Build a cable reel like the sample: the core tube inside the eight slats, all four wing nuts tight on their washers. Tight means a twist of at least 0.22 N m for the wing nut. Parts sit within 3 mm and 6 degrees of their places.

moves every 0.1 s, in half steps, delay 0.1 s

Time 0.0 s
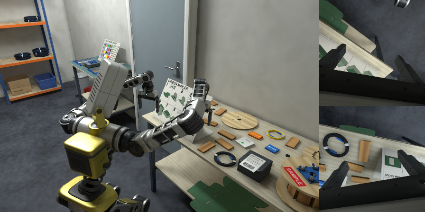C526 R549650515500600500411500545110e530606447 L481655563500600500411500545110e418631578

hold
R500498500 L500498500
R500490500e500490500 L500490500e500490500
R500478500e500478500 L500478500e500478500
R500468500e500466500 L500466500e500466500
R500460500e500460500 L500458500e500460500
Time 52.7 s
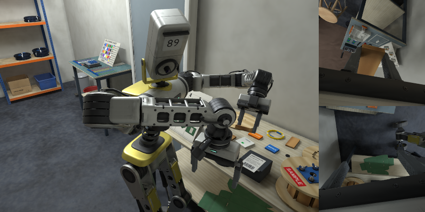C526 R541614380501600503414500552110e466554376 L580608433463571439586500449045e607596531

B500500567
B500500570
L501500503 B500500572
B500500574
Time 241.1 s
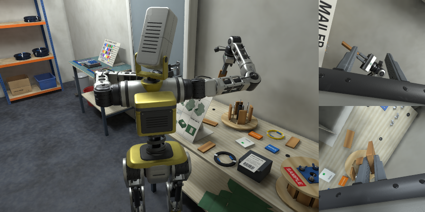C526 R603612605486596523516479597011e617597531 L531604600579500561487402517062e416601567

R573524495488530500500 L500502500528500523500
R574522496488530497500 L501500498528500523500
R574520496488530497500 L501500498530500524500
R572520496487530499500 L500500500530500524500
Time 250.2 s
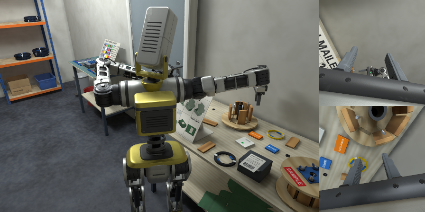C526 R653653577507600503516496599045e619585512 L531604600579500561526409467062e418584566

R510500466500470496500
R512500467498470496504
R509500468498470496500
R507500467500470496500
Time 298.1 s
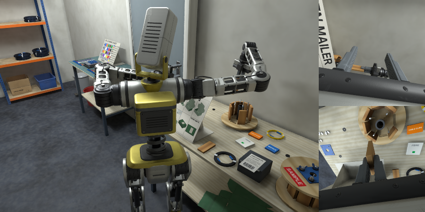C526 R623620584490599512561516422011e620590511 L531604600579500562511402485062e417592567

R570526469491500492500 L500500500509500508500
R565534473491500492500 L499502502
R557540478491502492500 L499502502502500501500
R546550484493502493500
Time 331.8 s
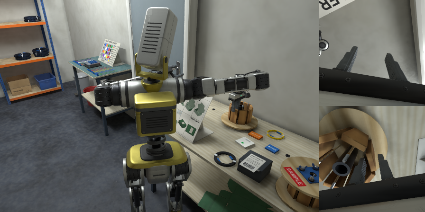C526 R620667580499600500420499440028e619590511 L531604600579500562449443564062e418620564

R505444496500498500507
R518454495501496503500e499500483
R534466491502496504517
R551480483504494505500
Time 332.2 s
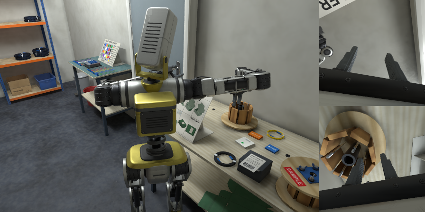C526 R622656579499600501421500439038e619588508 L531604600579500562449443564062e418620564

R565490477507492504518
R570498476507490504500
R572502477507490504516
R572504477507490504500
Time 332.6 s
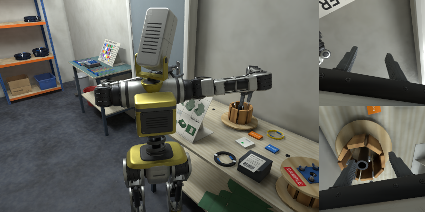C526 R635653575495600505425500434073e619587503 L531604600579500562449443564062e418620564

R571508479507490504509
R566518483507490504500
R557532489506490506500
R545548496506492506500
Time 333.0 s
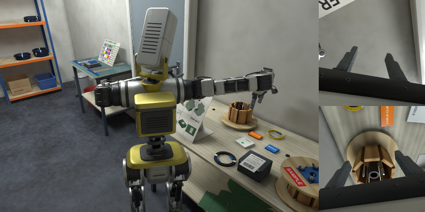C526 R649655570491599510430500429098e619588504 L531604600579500562449443564062e418620564

R538558503507494504500
R531564508505496503500
R525568509503496502505
R517568506
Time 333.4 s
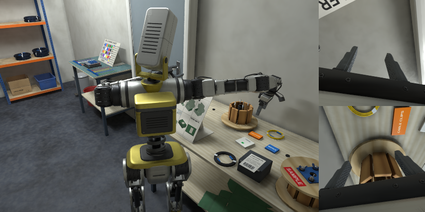C526 R658667571486598513433500426098e620594511 L531604600579500562449443564062e418620564

R512566503502498501497
R506558502
R502548504
R501534503
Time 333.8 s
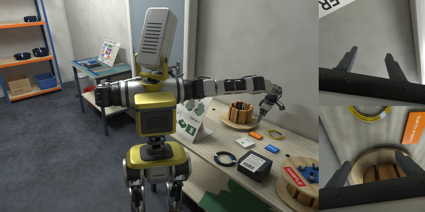C526 R661681572484598514435500424100e619599520 L531604600579500562449443564062e418620564

R499522502
R498512499
hold
R500500500
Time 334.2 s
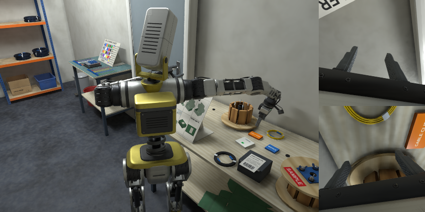C526 R661686572485598514435501424100e619601523 L531604600579500562449443564062e418620564

hold
hold
R499502502
R499506502
R502514501
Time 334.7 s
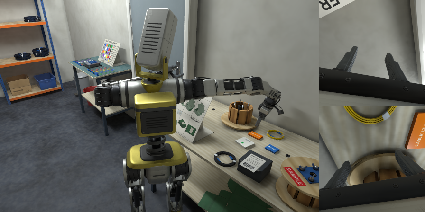C526 R661687572485598514435501424100e619601523 L531604600579500562449443564062e418620564

R502520501
R503524499
R501526498
R499524497
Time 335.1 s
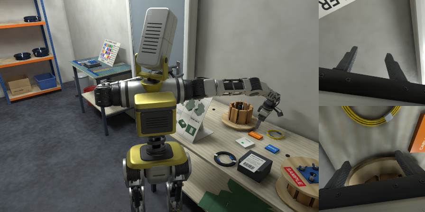C526 R661691572485598514435501424100e618603526 L531604600579500562449443564062e418620564

R497522501
R500514500
R500510500
hold
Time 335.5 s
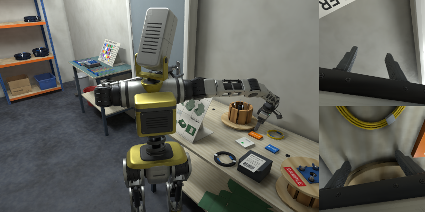C526 R661695572485598514435501424100e617606528 L531604600579500562449443564062e418620564

hold
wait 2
R499500502
R495500504
R494500506
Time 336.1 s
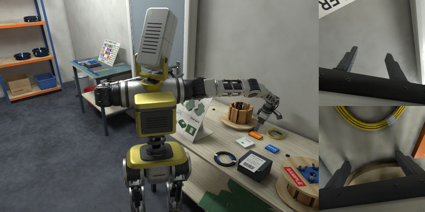C526 R661695572485598514435501424100e617606528 L531604600579500562449443564062e418620564

R495498504
R494498506
R493500507
R493500507
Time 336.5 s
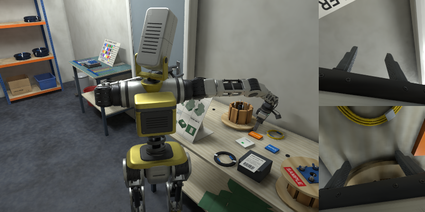C526 R659695573485598514435501424100e618606528 L531604600579500562449443564062e418620564

R491500511
R490500512
R488500511
R488500511
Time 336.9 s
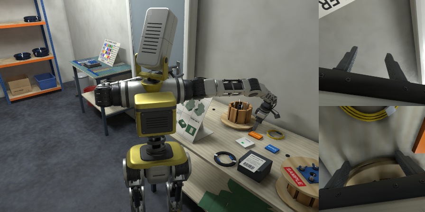C526 R658695574485598514435501424100e618605528 L531604600579500562449443564062e418620564

R487500513
R484500514502500501500
R483500515502498501500
R485500512
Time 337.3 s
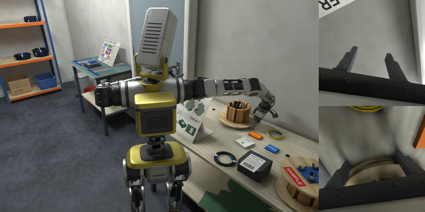C526 R656695576485598514435501424100e618605527 L531604600579500562449443564062e418620564

R485500512500498500500
R485500512
R486500515501498503500
R486500515501496503500
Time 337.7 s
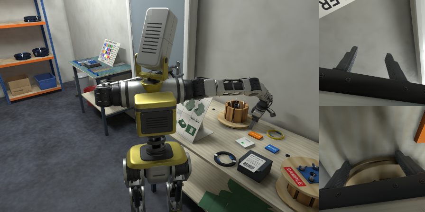C526 R653695578485598513436501423100e618604527 L531604600579500562449443564062e418620564

R487500513
R488500511
R489500510
R490502508
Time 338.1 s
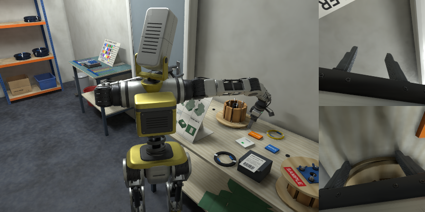C526 R652695580485598513437501422100e618604528 L531604600579500562449443564062e418620564

hold
hold
hold
R493502503
R491502503
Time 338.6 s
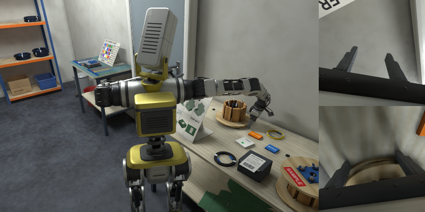C526 R651695581485598513437501422100e618604528 L531604600579500562449443564062e418620564

R488502504502498501500
R485502505
R482500505
R480500506499496502500
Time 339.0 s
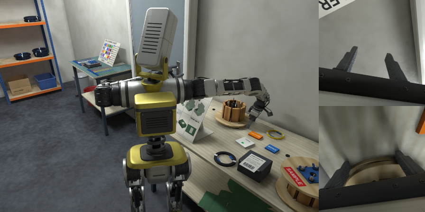C526 R650695581485598514437501423100e618604527 L531604600579500562449443564062e418620564

R478500508
R476500508501496503500
R473502509501494503500
R473502509
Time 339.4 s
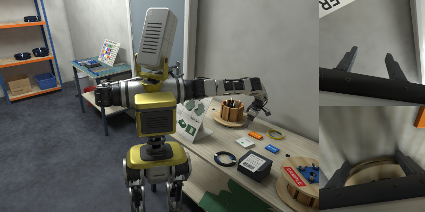C526 R646695582484598514438501422100e618603526 L531604600579500562449443564062e418620564

R477502506
R478502505499496502500
R477502506
R475502505499494502500
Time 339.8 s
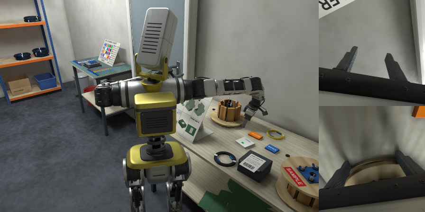C526 R643695583484598513439501421100e618602525 L531604600579500562449443564062e418620564

R475502505
R475502505
R477502506499496502500
R477502506
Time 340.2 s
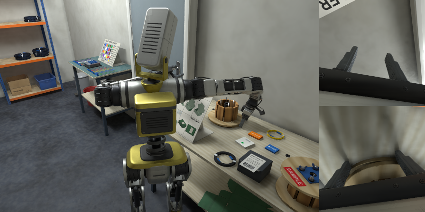C526 R638695584484598513440501420100e619602524 L531604600579500562449443564062e418620564

R477502506499496502500
R475504505501494503500
R475502505
R476502504499496502500
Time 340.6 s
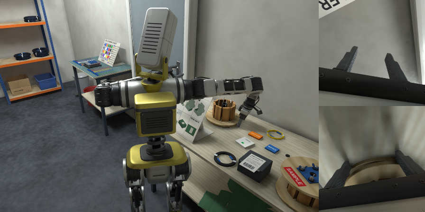C526 R635695586483598513442501418100e619601524 L531604600579500562449443564062e418620564

R478502505
R478502505500496500500
R476502504
R476502504499496502500
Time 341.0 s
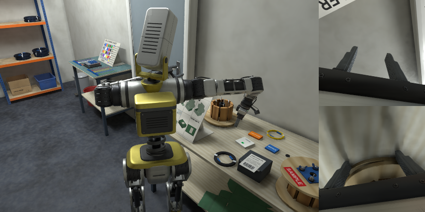C526 R631695587484598513443502418100e619601523 L531604600579500562449443564062e418620564

R478502505499494502500
R478502505
R477502506499496502500
R477500506499496502500
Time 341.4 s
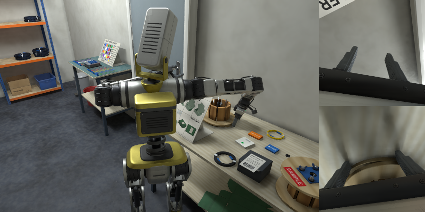C526 R627695587484598512445501417100e619601523 L531604600579500562449443564062e418620564

R478500505
R481500504499496502500
R484500502
R486500503
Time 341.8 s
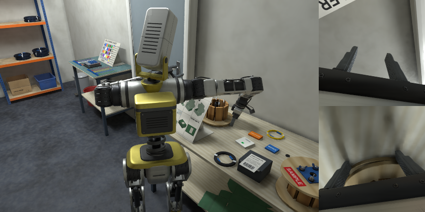C526 R624695588483598512446501416100e619601523 L531604600579500562449443564062e418620564

R486502503
hold
R492502502
hold
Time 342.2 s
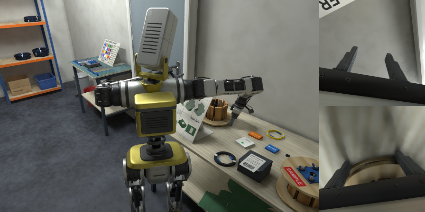C526 R623695589483598512446501416100e619601523 L531604600579500562449443564062e418620564

hold
R496498500
R499496497
R506490494
R514484490500496500496
R521476485500498500500
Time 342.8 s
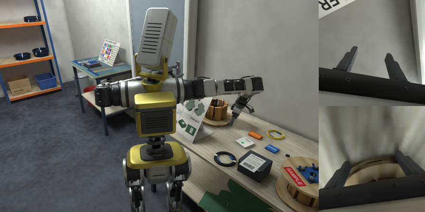C526 R623693588483598511447501415099e619601523 L531604600579500562449443564062e418620564

R527468484500500500492
R532456480
R536448478500502500492
R535450475500506500500
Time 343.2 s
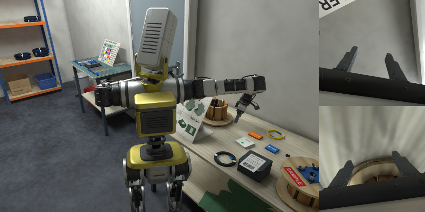C526 R629685584483598511447501415080e620598518 L531604600579500562449443564062e418620564

R534460470500510500495
R529472466500516500500
R524482463500524500496
R521490461499530502500
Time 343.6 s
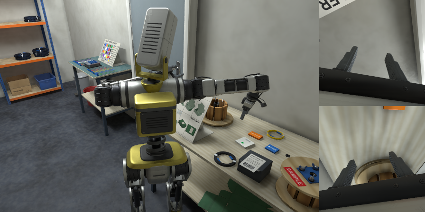C526 R636678577484598513439501421071e620593511 L531604600579500562449443564062e418620564

R522494459499532502496
R520496458500532500500
R519496460500532500496
R518496461500532500500
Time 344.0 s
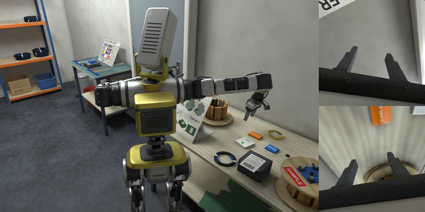C526 R640676569487598517422501437063e619589503 L531604600579500562449443564062e418620564

R518498461500532500496
R516498460500532500500
R517498459500532500496
R517498459502532501500
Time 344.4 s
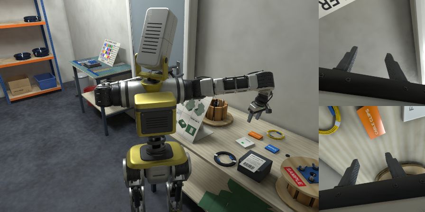C526 R644676560492598519409501458055e617585497 L531604600579500562449443564062e418620564

R518498457501532503496
R518496457499532502500
R518496457500532500496
R520496458500532500500
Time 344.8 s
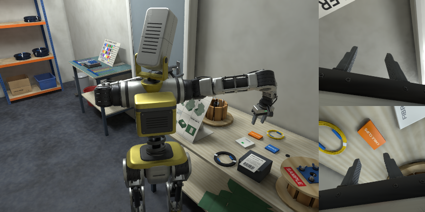C526 R648675551496598521402500481047e615582491 L531604600579500562449443564062e418620564

R520498458500532500496
R519498460500532500500
R520498458500530500500
R521500456500530500500
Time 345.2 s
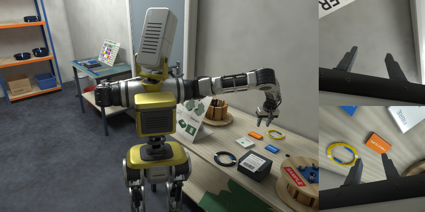C526 R652674542501598522400500505043e613579487 L531604600579500562449443564062e418620564

R523504458500532500496
R521510456500532500500
R521514456500532500500
R523516458500532500500
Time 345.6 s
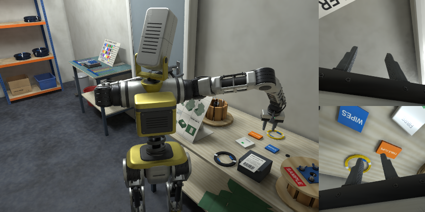C526 R657676533506598521404500528039e611577483 L531604600579500562449443564062e418620564

R524516456501532498500
R522516455501532498500
R522518455501532498500
R525518454500532500500
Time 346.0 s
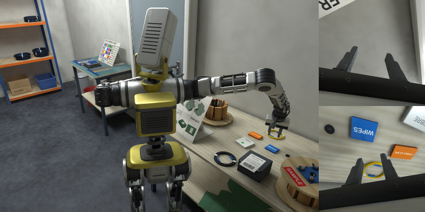C526 R661679523511597520413500550039e611578482 L531604600579500562449443564062e418620564

R525518454500532500503
R524518456501532498500
R524516456501532498495
R525516454501532498500
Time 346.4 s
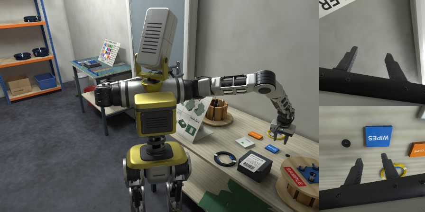C526 R666683513516597517428500569041e611580480 L531604600579500562449443564062e418620564

R525516454501532498500
R522514459500528500500
R518512464500524500500
R514508475500518500500
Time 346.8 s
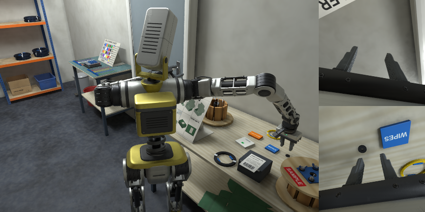C526 R671686504520597514445500584037e611583479 L531604600579500562449443564062e418620564

R508504484500512500500
R503502492
hold
hold
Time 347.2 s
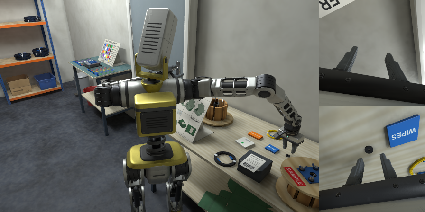C526 R673687501521597512451499587037e611584479 L531604600579500562449443564062e418620564

R501504498
R501508498500500500497
R500514500500500500507
R500518500500502500500
R501522498
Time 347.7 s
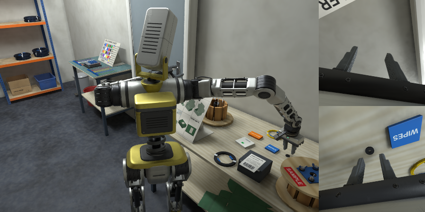C526 R673689501521597512452499587034e612585479 L531604600579500562449443564062e418620564

R504524498498502499500
R504520498
R501516498
R499510497500500500503
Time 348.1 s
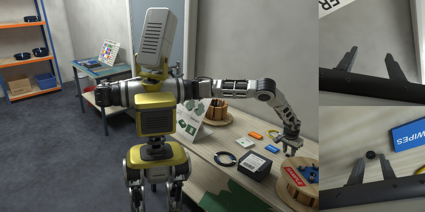C526 R673694501522597511453500588034e613589481 L531604600579500562449443565062e418620564

R501508498e497512491
R501506498500500500495
hold
hold
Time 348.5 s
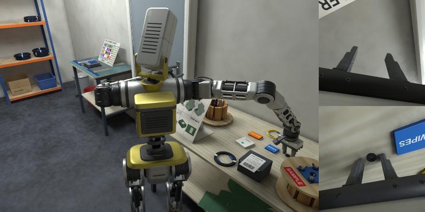C526 R674696500522597512453500588033e613591479 L531604600579500562449443564062e418620564

hold
hold
R500504500500500500468
hold
R500504500
